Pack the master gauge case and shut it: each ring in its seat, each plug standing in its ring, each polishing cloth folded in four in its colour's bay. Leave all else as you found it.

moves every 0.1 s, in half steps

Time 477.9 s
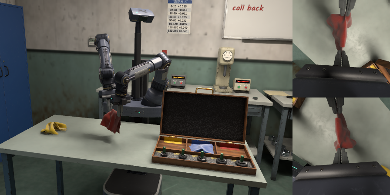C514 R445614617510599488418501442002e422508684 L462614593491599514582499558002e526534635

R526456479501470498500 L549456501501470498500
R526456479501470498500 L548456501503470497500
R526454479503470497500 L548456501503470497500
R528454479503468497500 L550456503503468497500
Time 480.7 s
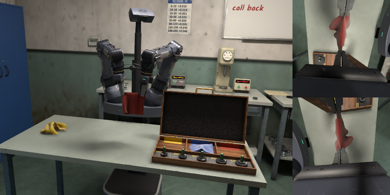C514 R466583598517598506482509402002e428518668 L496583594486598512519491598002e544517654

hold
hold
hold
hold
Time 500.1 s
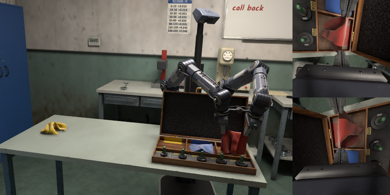C514 R610625567521594527483530406002e560540615 L639624561490594532518470594002e667540612

R495476487478500503500 L494476485479500505500
R494486485472500504500 L496486484472500504500
R494492483471500507500 L494492483470500505500
R495496481468500505500 L493496481469500507500
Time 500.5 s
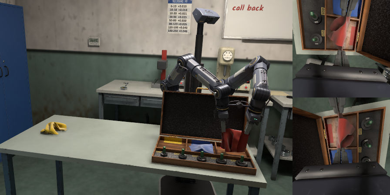C514 R609621563518598509482513402002e560533620 L638621557487598515519488597002e670534617

R495500479468500505500 L493498481469500507500
R493504477470502505500 L495502479470500505500
R493506477477502506500 L495504479474500504500
R493506479482500504500 L493506481481500505500
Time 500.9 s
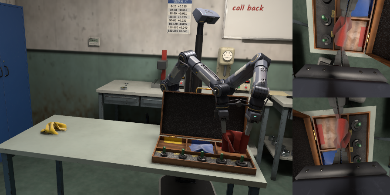C514 R608622558514598489481492402002e562529624 L637622553483598495519508598002e673530622

R494506485486500503500 L497506486488500503500
L498502492
hold
hold
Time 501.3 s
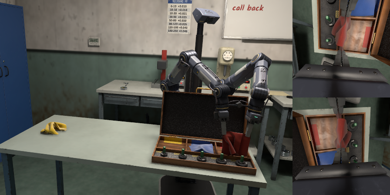C514 R608623556513598484481486403002e563528625 L637623550482598490519514597002e673530622

hold
hold
hold
hold
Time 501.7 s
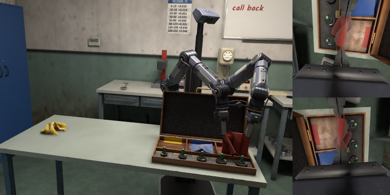C514 R608623556513598484481486403002e563528625 L637623550482598490519514597002e673530622

hold
hold
hold
hold
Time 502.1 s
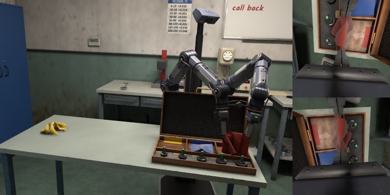C514 R608623556513598484481486403002e563528625 L637623550482598490519514597002e673530622

hold
hold
hold
hold
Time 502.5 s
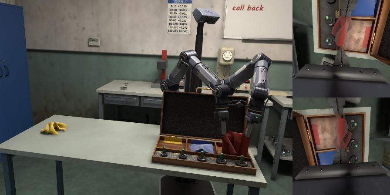C514 R608623556513598484481486403002e563528625 L637623550482598490519514597002e673530622

hold
hold
hold
hold
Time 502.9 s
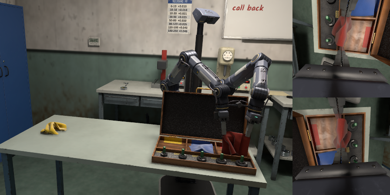C514 R608623556513598484481486403002e563528625 L637623550482598490519514597002e673530622

hold
hold
hold
hold
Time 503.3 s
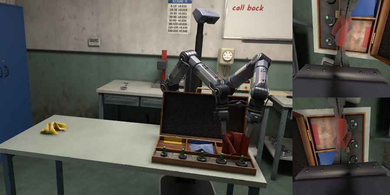C514 R608623556513598484481486403002e563528625 L637623550482598490519514597002e673530622

hold
hold
hold
hold
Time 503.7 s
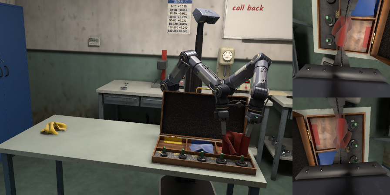C514 R608623556513598484481486403002e563528625 L637623550482598490519514597002e673530622

R497498497500496500500 L498498500498496500500
R496498491500492500500 L498500499498494500500
R494498483500488500500 L497500495500490500500
R493498479500486498500 L496500493500486500500
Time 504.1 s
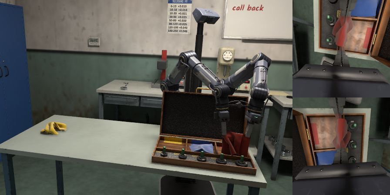C514 R608623554513598485486486402002e563530623 L637623550482598489515514598002e673530622

R494498475500486498500 L496498491500484498500
R496500476500486500500 L494498491500484498500
R496500476498484500500 L494498491500484500500
R494500477498484500500 L496500493500484500500
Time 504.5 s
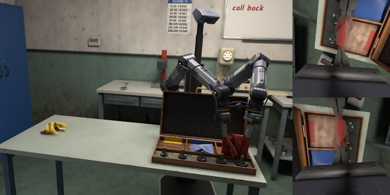C514 R607623548515598486497486401002e561534619 L636623547484598487503514599002e671530621

R495502481500488500500 L495502495498488500500
R496504482500490500500 L495504495498490500500
R496508491 L498508499500494500500
R496508499 L499510502
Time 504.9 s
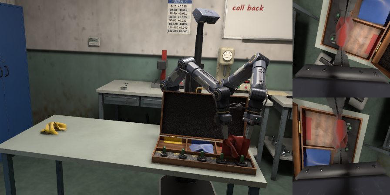C514 R606624544516598487504486401002e560538616 L636625546485598485496514599002e669531620

R498508509 L500508508
R500508516 L501506512
R501504522 L504504518500502500500
R502502526500502500500e507484511 L505502521500504500500
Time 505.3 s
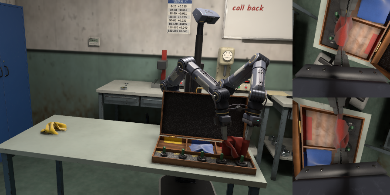C514 R606626547516598487504486401002e560537617 L636626548485598486496514599002e670530620

R502502526500504500500 L504500524
R504504528500504500500 L502500526500504500500
R504504528500504500500 L502502526
R503504528502504500500 L502504524502504500500
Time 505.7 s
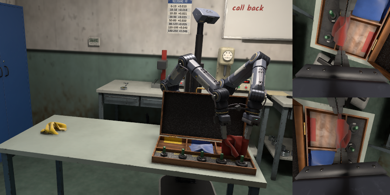C514 R607627552516598487501486401002e561533620 L637627553484598486499514599002e672528623

R503506528502504500500 L502506524502504500500
R503508528504504499500 L501508522504506499500
R503508528504506499500 L503508522504506499500
R503510528504506501500 L504510524506504501500
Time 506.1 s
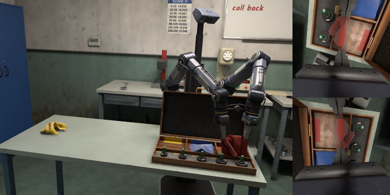C514 R608629557516598488498489401002e562531621 L638629557484598489503511599002e673528624

R503512528506504501500 L504512524506504501500
R504512528506504499500 L501512522504506499500
R503512528506506499500 L501512522504506499500
R503510530504506499500 L501510522506504499500
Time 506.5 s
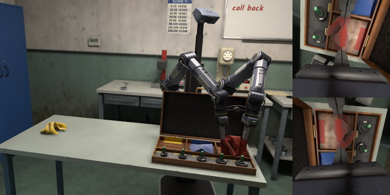C514 R609632563515598492494493400002e563531622 L639632561484598493506508599002e674528624

R504510528506504499500 L503512522506504501500
R504514526506504501500 L503514522506506501500
R501518522508504500500 L502516518508506498500
R501520522508506498500 L500518516508506498500
